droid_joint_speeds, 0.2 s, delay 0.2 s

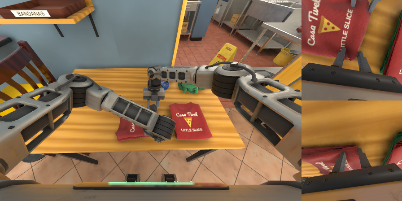R joints 75 5 -104 56 -76 80 -134, 440 -10 28, -35 5 -94, 5 -100 -7, 35. L joints 70 4 -110 110 -133 90 118, 309 -20 28, 33 9 -94, 8 -99 -7, 36. Torso joints 451. Base. Head 0 52. Camera 115 0 517, 62 0 -79, 0 -100 0

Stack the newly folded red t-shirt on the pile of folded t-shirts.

[-0.02, -0.01, 0.00, -0.04, 0.00, -0.01, -0.03, 0.68, -0.03, -0.01, -0.02, -0.05, -0.03, -0.03, -0.01, 0.68, 0.000, 0.000, 0.000, 0.00, 0.00, 0.00]
